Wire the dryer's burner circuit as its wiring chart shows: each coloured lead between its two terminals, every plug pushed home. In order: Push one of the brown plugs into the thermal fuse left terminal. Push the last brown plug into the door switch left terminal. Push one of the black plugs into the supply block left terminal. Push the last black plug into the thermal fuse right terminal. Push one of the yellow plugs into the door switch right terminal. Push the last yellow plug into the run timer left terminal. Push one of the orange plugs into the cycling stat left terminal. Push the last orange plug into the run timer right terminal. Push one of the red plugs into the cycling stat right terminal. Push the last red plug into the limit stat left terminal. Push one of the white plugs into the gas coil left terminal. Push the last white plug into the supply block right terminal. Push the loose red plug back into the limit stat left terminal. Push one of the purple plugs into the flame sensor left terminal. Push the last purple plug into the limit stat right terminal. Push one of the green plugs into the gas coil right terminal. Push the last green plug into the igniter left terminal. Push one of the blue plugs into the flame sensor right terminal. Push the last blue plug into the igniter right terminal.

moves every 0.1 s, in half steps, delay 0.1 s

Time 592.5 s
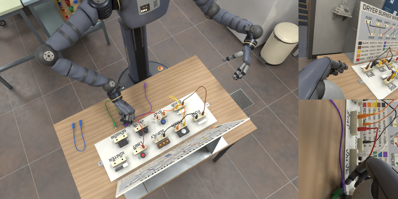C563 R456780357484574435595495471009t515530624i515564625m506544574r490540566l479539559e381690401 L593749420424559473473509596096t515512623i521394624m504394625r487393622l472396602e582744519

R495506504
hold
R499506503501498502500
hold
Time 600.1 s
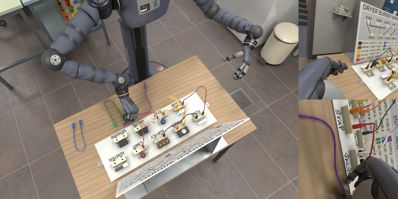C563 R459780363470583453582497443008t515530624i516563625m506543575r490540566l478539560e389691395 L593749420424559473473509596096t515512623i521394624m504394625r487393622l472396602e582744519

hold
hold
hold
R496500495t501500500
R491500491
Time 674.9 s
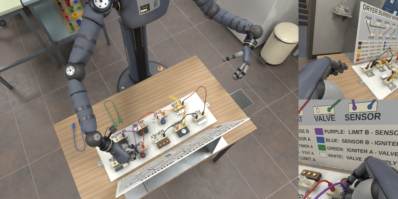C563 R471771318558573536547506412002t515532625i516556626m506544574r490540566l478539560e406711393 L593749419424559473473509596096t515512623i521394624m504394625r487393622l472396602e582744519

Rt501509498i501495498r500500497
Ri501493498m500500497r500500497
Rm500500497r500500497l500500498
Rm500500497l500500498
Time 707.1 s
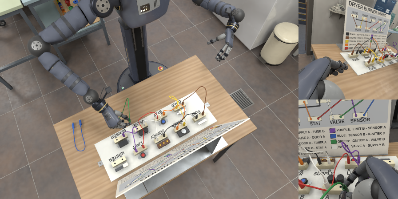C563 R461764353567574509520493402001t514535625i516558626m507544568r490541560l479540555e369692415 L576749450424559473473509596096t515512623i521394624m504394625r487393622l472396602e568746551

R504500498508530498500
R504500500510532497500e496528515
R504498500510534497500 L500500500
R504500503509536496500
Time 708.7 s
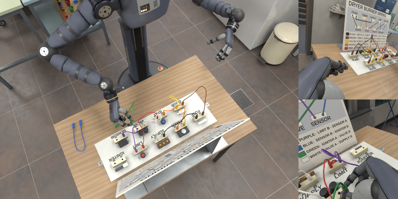C563 R463764352569569478465506407001t514535625i516558626m507544568r490541560l479540555e370709421 L576749450424559473473509596096t515512623i521394624m504394625r487393622l472396602e568746551

R508504494502502499500
R516506488503504496500
R524506484503506496500
R524506484504506498500
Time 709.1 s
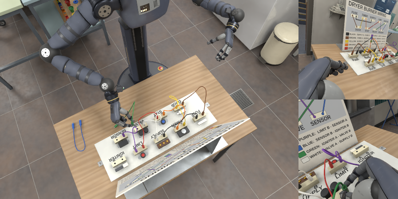C563 R466765351570568477463507407001t514535625i516558626m507544568r490541560l479540555e373714421 L576749450424559473473509596096t515512623i521394624m504394625r487393622l472396602e568746551

R519508489504504498500
R513510494
R507510497500502500500
R506510499
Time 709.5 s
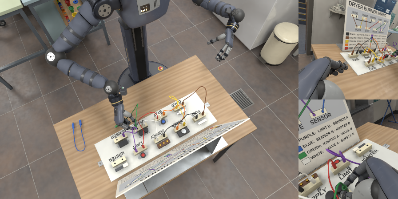C563 R469767348570568477461509408001t514535625i516558626m507544568r490541560l479540555e376718420 L576749450424559473473509596096t515512623i521394624m504394625r487393622l472396602e568746551

hold
R502502499
hold
hold
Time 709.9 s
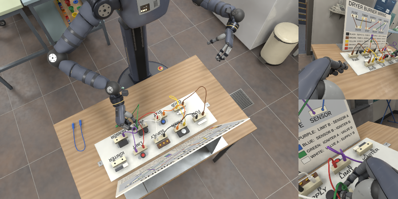C563 R470768348570568477460509409001t514535625i516558626m507544568r490541560l479540555e377719420 L576749450424559473473509596096t515512623i521394624m504394625r487393622l472396602e568746551

hold
hold
hold
hold
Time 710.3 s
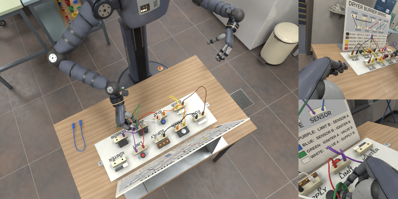C563 R470768348570568477460509409001t514535625i516558626m507544568r490541560l479540555e377719420 L576749450424559473473509596096t515512623i521394624m504394625r487393622l472396602e568746551

hold
hold
hold
hold
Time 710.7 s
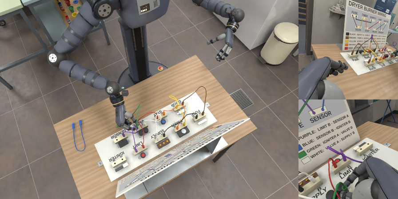C563 R470768348570568477460509409001t514535625i516558626m507544568r490541560l479540555e377719420 L576749450424559473473509596096t515512623i521394624m504394625r487393622l472396602e568746551

hold
hold
hold
hold
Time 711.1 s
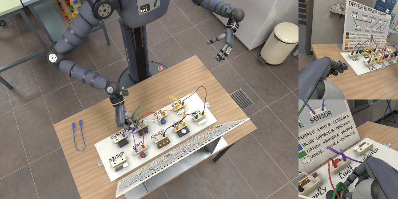C563 R470768348570568477460509409001t514535625i516558626m507544568r490541560l479540555e377719420 L576749450424559473473509596096t515512623i521394624m504394625r487393622l472396602e568746551

hold
hold
hold
hold
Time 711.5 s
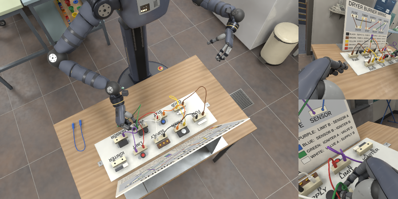C563 R470768348570568477460509409001t514535625i516558626m507544568r490541560l479540555e377719420 L576749450424559473473509596096t515512623i521394624m504394625r487393622l472396602e568746551

hold
hold
hold
hold
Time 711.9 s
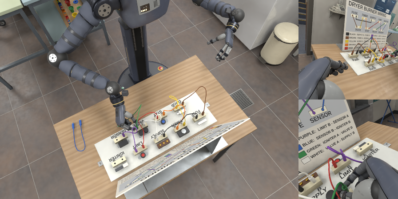C563 R470768348570568477460509409001t514535625i516558626m507544568r490541560l479540555e377719420 L576749450424559473473509596096t515512623i521394624m504394625r487393622l472396602e568746551

hold
hold
hold
hold
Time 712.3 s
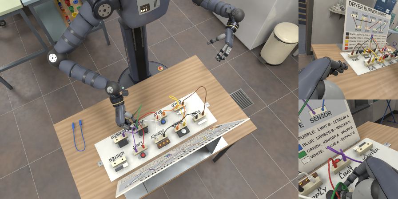C563 R470768348570568477460509409001t514535625i516558626m507544568r490541560l479540555e377719420 L576749450424559473473509596096t515512623i521394624m504394625r487393622l472396602e568746551

hold
hold
hold
hold
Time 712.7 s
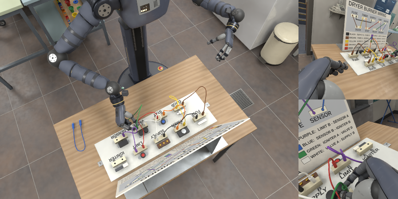C563 R470768348570568477460509409001t514535625i516558626m507544568r490541560l479540555e377719420 L576749450424559473473509596096t515512623i521394624m504394625r487393622l472396602e568746551

hold
hold
hold
hold
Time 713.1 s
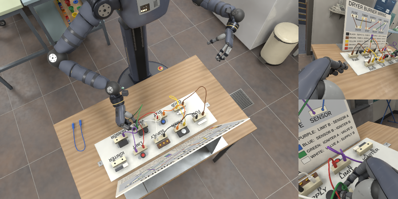C563 R470768348570568477460509409001t514535625i516558626m507544568r490541560l479540555e377719420 L576749450424559473473509596096t515512623i521394624m504394625r487393622l472396602e568746551

hold
hold
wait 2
R500502500501500502500
R501506502502500504500
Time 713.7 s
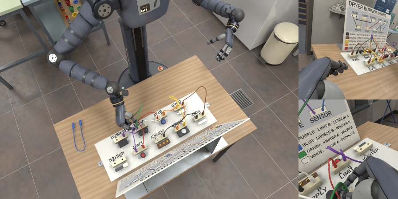C563 R470768348569568477460509409001t514535625i516558626m507544568r490541560l479540555e377719420 L576749450424559473473509596096t515512623i521394624m504394625r487393622l472396602e568746551

R501506502502500504500
R500506500502500504500
hold
hold
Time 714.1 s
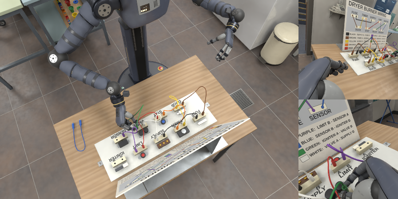C563 R470770348568570477460509409001t514535625i516558626m507544568r490541560l479540555e378720420 L576749450424559473473509596096t515512623i521394624m504394625r487393622l472396602e568746551

hold
hold
hold
hold
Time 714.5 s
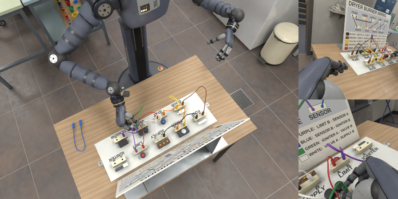C563 R470770348568570477460509409001t514535625i516558626m507544568r490541560l479540555e378720420 L576749450424559473473509596096t515512623i521394624m504394625r487393622l472396602e568746551

hold
hold
hold
hold
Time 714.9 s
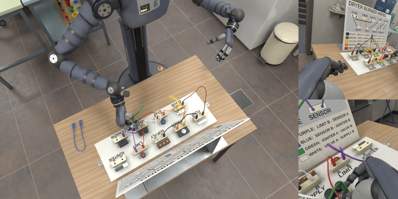C563 R470770348568570477460509409001t514535625i516558626m507544568r490541560l479540555e378720420 L576749450424559473473509596096t515512623i521394624m504394625r487393622l472396602e568746551

hold
hold
R499500503
hold
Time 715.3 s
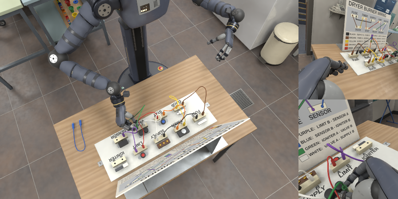C563 R470770348568570477460509409001t514535625i516558626m507544568r490541560l479540555e378720420 L576749450424559473473509596096t515512623i521394624m504394625r487393622l472396602e568746551

R501502502
R502504499
hold
hold
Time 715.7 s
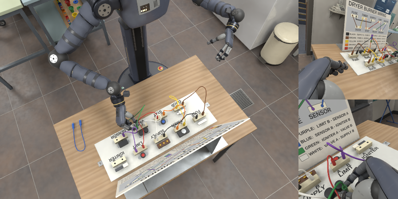C563 R470770349568570477460509409001t515535625i516558625m507544568r490541560l479540555e378720420 L576749450424559473473509596096t515512623i521394624m504394625r487393622l472396602e568746551

hold
hold
R499504498t501507498i501494499m500500499
R499506498t501508497i501494498m500500498r500501499l500500499
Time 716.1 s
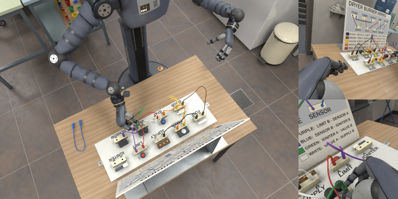C563 R470770349568570477460509409001t515535625i516557625m507544568r490541560l479540555e378720420 L576749450424559473473509596096t515512623i521394624m504394625r487393622l472396602e568746551

R500508500r500501498l500501498
R499508503i501493497m500500498
R501508502t500509497i501491497m500500497r500501498l500501498
R501510502t500510497i502489497r500501498
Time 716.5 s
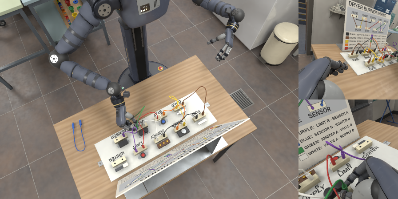C563 R470771349568570477460509409000t516536624i516558625m507544566r490542558l478541553e378721420 L576749450424559473473509596096t515512623i521394624m504394625r487393622l472396602e568746551

R501512502t500512496i502488496m500501498l500500498
R501512502t500513496i502487496
Rt500515495i502486495m500501499r500501499
hold
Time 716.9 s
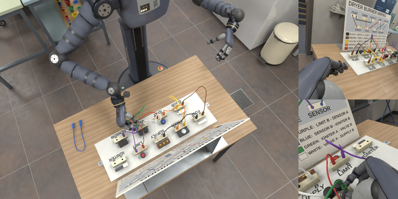C563 R470772349568570477460509409000t516536624i517557626m507545564r490543557l478541551e378722421 L576749450424559473473509596096t515512623i521394624m504394625r487393622l472396602e568746551

hold
R498512501
R498514501
R498516501
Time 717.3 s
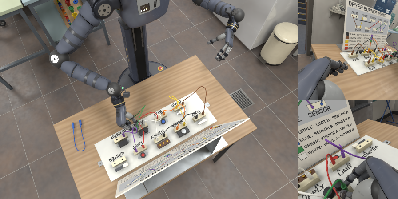C563 R470772349568570477460509409000t516536624i518557626m507545563r490543556l478541551e378722421 L576749450424559473473509596096t515512623i521394624m504394625r487393622l472396602e568746551

R500516500
hold
hold
hold
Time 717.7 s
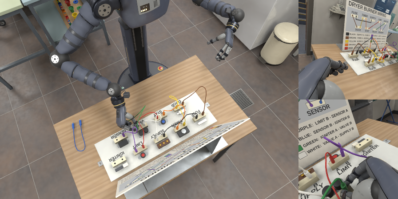C563 R470773349568570477460509409000t515536624i518556626m507545563r490543556l478541551e379722421 L576749450424559473473509596096t515512623i521394624m504394625r487393622l472396602e568746551

hold
R500508500
Re500498496
hold
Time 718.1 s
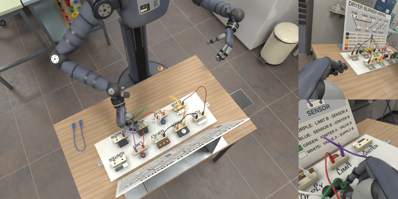C563 R470773349568570477460509409000t515536624i518556626m507545563r490543556l478541551e379722421 L576749450424559473473509596096t515512623i521394624m504394625r487393622l472396602e568746551

hold
hold
R501510502
R501512502
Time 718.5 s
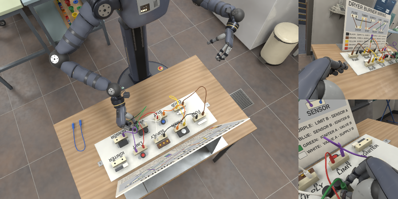C563 R470773349568570477460509409000t515536624i518556626m507545563r490543556l478541551e378722420 L576749450424559473473509596096t515512623i521394624m504394625r487393622l472396602e568746551

hold
hold
hold
R501512502
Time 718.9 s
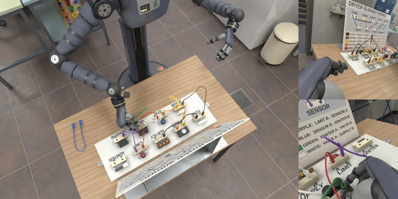C563 R470774349568570477460509409000t515536624i518556626m507545563r490543556l478541551e379722421 L576749450424559473473509596096t515512623i521394624m504394625r487393622l472396602e568746551

Rt502514495l500501500
hold
hold
R500510500
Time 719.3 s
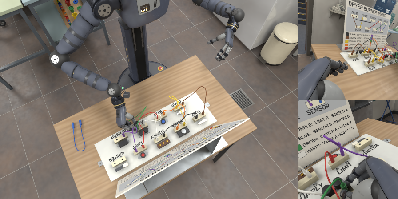C563 R470774349568570477460509409000t516537624i518557626m507545563r490543556l478542551e379722421 L576749450424559473473509596096t515512623i521394624m504394625r487393622l472396602e568746551

hold
R501506502
R499502503
R498500501
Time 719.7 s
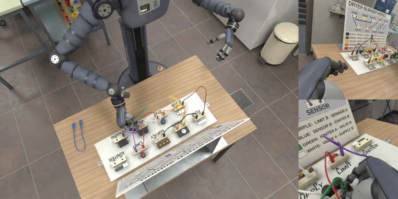C563 R470774349568570477460509409000t515537624i518557626m507545563r490543556l478542551e378722421 L576749450424559473473509596096t515512623i521394624m504394625r487393622l472396602e568746551

R500498500
R498496501
R498494501t502512496i500488495
Rt502507498i499493497m500500499
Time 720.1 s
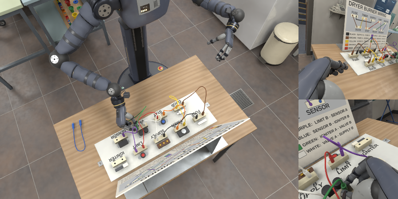C563 R470773349567570478460509409000t515537624i517557626m507545563r490543556l478542551e378721420 L576749450424559473473508596096t515512623i521394624m504394625r487393622l472396602e568746551

Rt503509498i500491497
Rt504511497i502490497l501500500
Rt504512496i502488496
Rt502506498i501494498
Rt500499500i499500500l499500500
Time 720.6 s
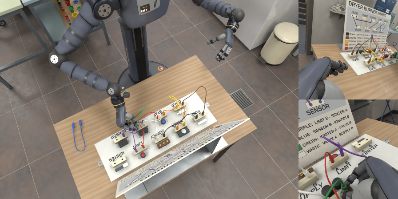C563 R470773349567570477460509409000t514536624i516557626m507545562r490543556l478542551e378721420 L576749450424559473473508596096t515512623i521394624m504394625r487393622l472396602e568746551

Rt500498500i500502500
Rt500497500i500503500
Rt500496500i500504500
Rt500497500i499503500
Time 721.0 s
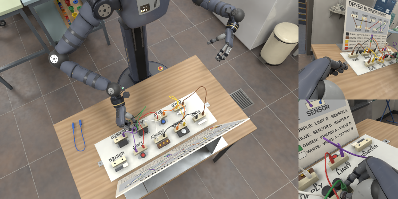C563 R469773349568570477460509409005t514533624i516560626m507545562r490543556l477542551e378721420 L576749450424559473473509596096t515512623i521394624m504394625r487393622l472396602e568746551

Rm500499503r500498502l501500501
Ri500501500m500500504r500499503l502498503
Rt501500500m499499508r500498507l502498506
Rm499499504r500500505l501499503
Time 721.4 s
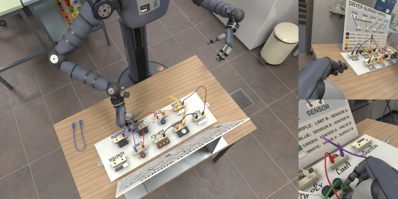C563 R469773349568570477460509409007t514531624i516562626m506544568r490541561l479540555e378721420 L576749450424559473473509596096t515512623i521394624m504394625r487393622l472396602e568746551

Rm500500503r500500504l500500502
Rm500500502r500500502l500500502
Rr500500502
R499500503m500500502
R495498504m500500502r500499501l500500502
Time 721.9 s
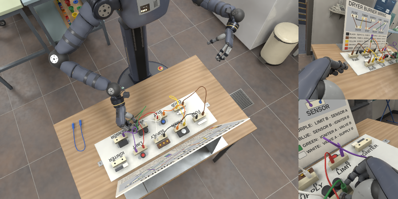C563 R469773349568570477460509409007t515531624i516563626m506544571r490542565l479540557e378721420 L576749450424559473473509596096t515512623i521394624m504394625r487393622l472396602e568746551

R487494506m500500502r500499501
R480492509m500500502
R474486510499498503500m500500502l500499501
R469474508499496507500r500500501
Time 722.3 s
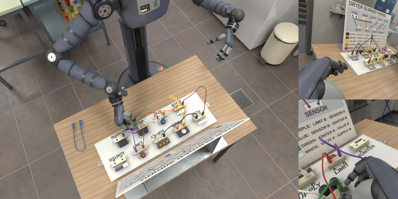C563 R465771351567571477460509409007t515531624i516562626m506544573r490541565l478540559e374717421 L576749450424559473473509596096t515512623i521394624m504394625r487393622l472396602e568746551

R469468510499492512500
R471470509499490516500
R479480508498492514500
R491490504499496507500
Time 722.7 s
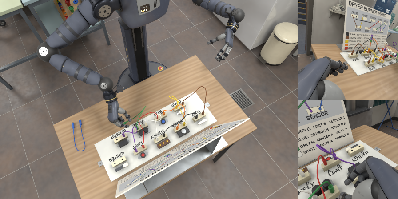C563 R459765353561577480465504406007t515531624i516562626m506544574r490541566l478539560e370705420 L576749450424559473473509596096t515512623i521394624m504394625r487393622l472396602e568746551

hold
R500500500
hold
R498498501499496507500t500499500i499501499
R494496501498490519500
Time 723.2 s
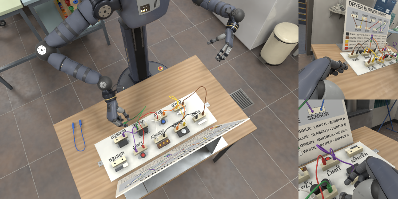C563 R459765353560577481466503406007t515531624i516562626m506544574r490541566l478539560e369704419 L576749450424559473473509596096t515512623i521394624m504394625r487393622l472396602e568746551

R490494503497484526500
R488496503496482529500
R490496503496482529500
R490494503496484529500
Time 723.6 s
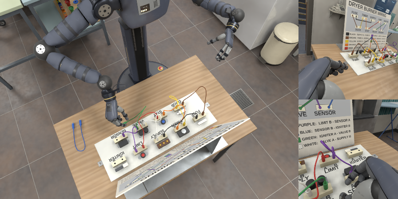C563 R456765354547587485477495403008t515530624i515563625m506544574r490541566l478539560e370701417 L576749450424559473473509596096t515512623i521394624m504394625r487393622l472396602e568746551

R490494503497484530500
R490496503497484530500
R491498504496482529500
R491498504496482529500
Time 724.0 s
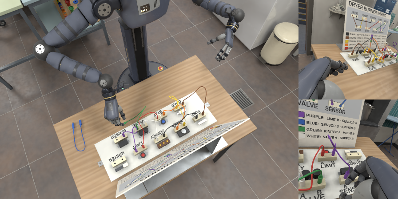C563 R454764354528595487490489401008t515530624i515563625m506544574r490541566l478539560e370700416 L576749450424559473473509596096t515512623i521394624m504394625r487393622l472396602e568746551

R494500505496484529500
R500506504496484529500
R503512505497484530500
R504512505497484530500
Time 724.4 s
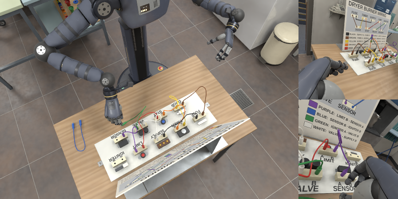C563 R452765355509599486506486401008t515530624i515563625m506544574r490541566l478539560e373703415 L576749450424559473473509596096t515512623i521394624m504394625r487393622l472396602e568746551

R504512505496482529500
R504512505496482529500
R504512505496484529500
R504512505496484529500
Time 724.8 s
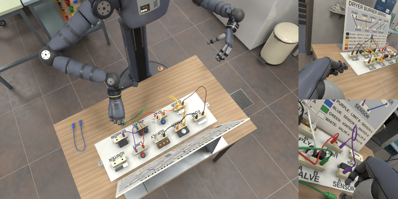C563 R452768356487598483523486404008t515530624i515563625m506544574r490541566l478539560e376709413 L576749450424559473473509596096t515512623i521394624m504394625r487393622l472396602e568746551

R503512507496484529500e519514489
R503512507496482529500
R504516505497484526500
R506522504499488521500
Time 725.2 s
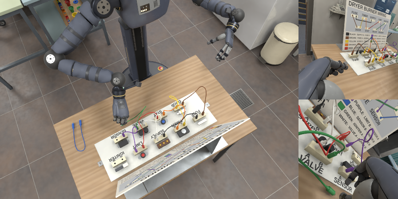C563 R452770357471593478536489407008t515530624i515563625m506544574r490541566l478539560e380712411 L576749450424559473473509596096t515512623i521394624m504394625r487393622l472396602e568746551

R508522503498492514500
R508520503498494510500
R505518502499496507500
R504514500
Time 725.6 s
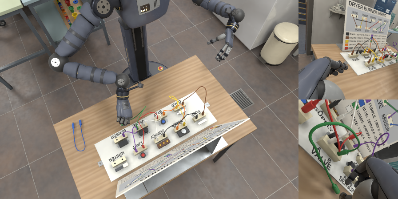C563 R453774358463590475542492410008t515530624i515563625m506544574r490541566l478539560e383716410 L576749450424559473473508596096t515512623i521394624m504394625r487393622l472396602e568746551

R502510499
R502504499500500500500
hold
hold
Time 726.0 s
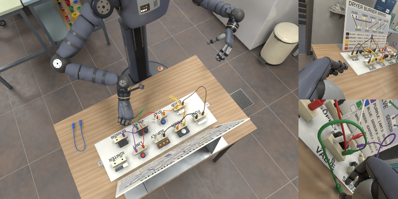C563 R454776358462589475543493410008t515530624i515563625m506544574r490541566l478539560e384717410 L576749450424559473473509596096t515512623i521394624m504394625r487393622l472396602e568746551

hold
R500506500
R500512500
R501514502
R500512500
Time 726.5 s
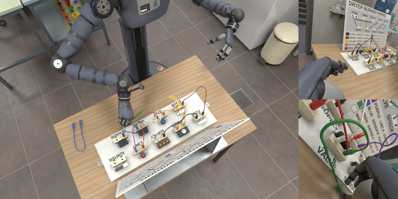C563 R454778358462589475543493410008t515530624i515563625m506544574r490541566l478539560e385718411 L576749450424559473473509596096t515512623i521394624m504394625r487393622l472396602e568746551

R500510500
R499508498
hold
R500502500
